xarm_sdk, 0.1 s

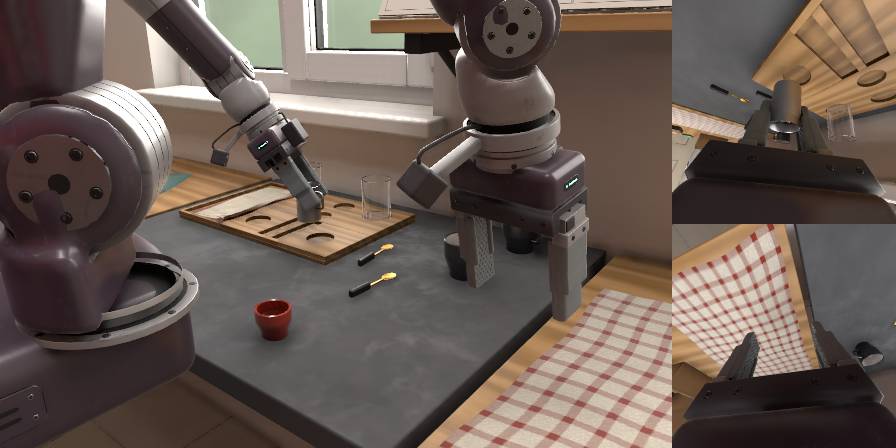R 337 -379 933, 21 -2 -98, 9 100 0, 75. L 495 57 890, 28 -47 -83, 85 53 -1, 37. Base. Camera -95 -594 1161, 66 67 -34, 70 -71 -4
right.set_servo_cartesian([336.7, -378.8, 933.2, -179.9, 12.1, 174.6])
right.set_gripper_position(675)
left.set_servo_cartesian([495.0, 56.9, 890.3, -179.5, 33.4, 122.2])
left.set_gripper_position(338)
base.move(0.0, 0.0, 0.0)

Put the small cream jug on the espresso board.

right.set_servo_cartesian([336.6, -378.8, 933.1, -179.8, 12.0, 174.6])
left.set_servo_cartesian([529.9, 88.1, 886.3, -180.2, 33.1, 125.7])
left.set_gripper_position(303)
base.move(-0.1, -0.2, 0.0)
